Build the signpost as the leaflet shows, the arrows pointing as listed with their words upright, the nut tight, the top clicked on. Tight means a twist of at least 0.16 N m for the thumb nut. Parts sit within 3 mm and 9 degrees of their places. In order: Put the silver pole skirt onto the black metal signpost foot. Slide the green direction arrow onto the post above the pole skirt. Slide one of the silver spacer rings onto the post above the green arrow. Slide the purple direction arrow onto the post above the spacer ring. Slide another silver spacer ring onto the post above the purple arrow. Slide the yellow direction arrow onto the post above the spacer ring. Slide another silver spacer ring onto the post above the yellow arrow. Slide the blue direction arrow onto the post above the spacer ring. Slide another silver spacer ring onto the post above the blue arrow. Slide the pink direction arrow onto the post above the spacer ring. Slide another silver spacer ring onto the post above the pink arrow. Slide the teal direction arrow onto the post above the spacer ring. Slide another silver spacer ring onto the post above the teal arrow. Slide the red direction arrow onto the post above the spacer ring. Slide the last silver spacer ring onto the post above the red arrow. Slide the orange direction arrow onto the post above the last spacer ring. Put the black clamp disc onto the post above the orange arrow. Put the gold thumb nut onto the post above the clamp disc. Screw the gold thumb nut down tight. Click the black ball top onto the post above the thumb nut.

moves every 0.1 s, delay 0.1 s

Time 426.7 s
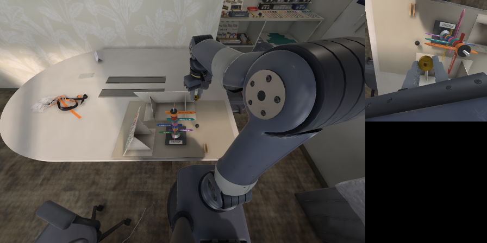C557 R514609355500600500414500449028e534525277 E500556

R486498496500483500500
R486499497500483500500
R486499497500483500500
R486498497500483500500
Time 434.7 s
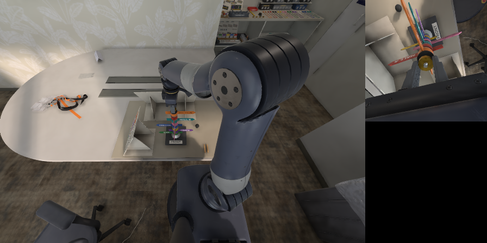C556 R489626352499600501494501400028e526528286 E500556

hold
R501501499
R501499499
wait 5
R501499499499506500500
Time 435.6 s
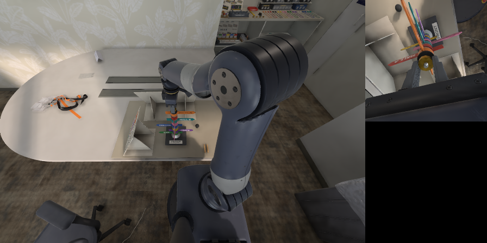C556 R489626352499600501494501400027e526528286 E500556

R501500499499521500500
R501501499500534500500
R501502499500540500500
R501502499500540500500
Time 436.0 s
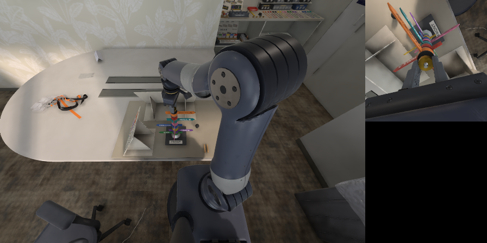C556 R489626352500600501459500409027e526528286 E500556

R501501499500540500500
R501501499500540500500
R501501499500540500500
R501501499500540500500
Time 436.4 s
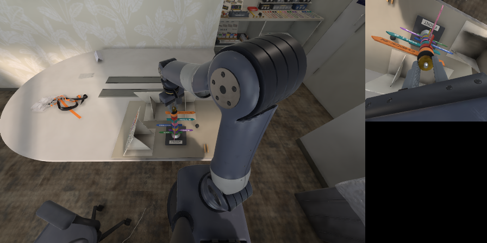C556 R489626352500600501414500448027e525528286 E500556

R501501499500540500500
R501500499500540500500
R501501499500540500500
R501501499500539500500
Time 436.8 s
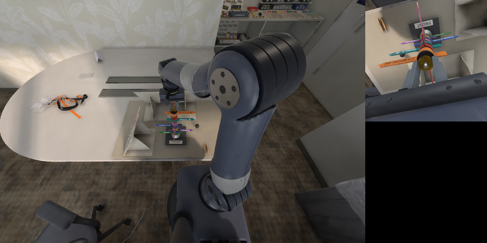C556 R490626352500600501400500506027e525528286 E500556

R501501499500540500500
R501501499500540500500
R501501499500540500500
R501500498500540500500
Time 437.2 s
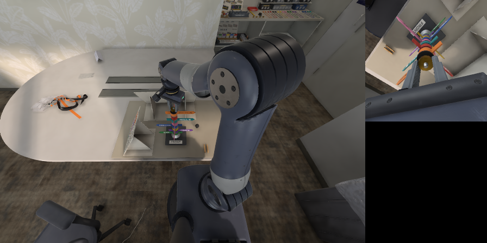C557 R488627352501600500420500561027e524529286 E500556

R501501498500540500500
R501501498500540500500
R501501498500540500500
R501501498500534500500
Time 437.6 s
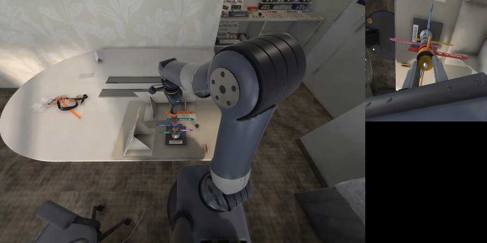C556 R490626352501600500469500595027e525528286 E500556

R501501499500519500500
hold
hold
R501499499500500500515
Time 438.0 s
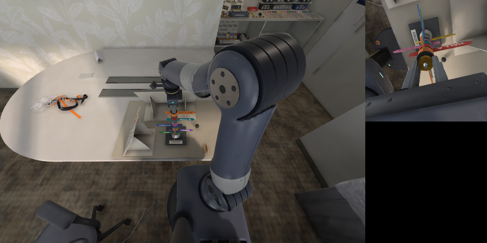C557 R488627352501600500493500600027e524529286 E500556

R501499499500500500510
hold
hold
hold
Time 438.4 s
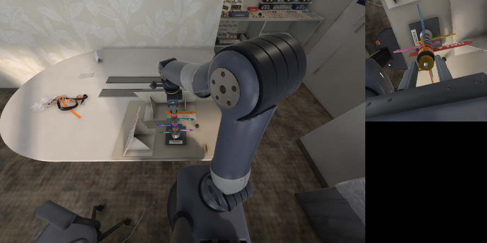C557 R489627352501600500493500600037e524529286 E500556

hold
R500500500500492500500
R499500500500482500500
R500499500500469500500
R501499500500458501500
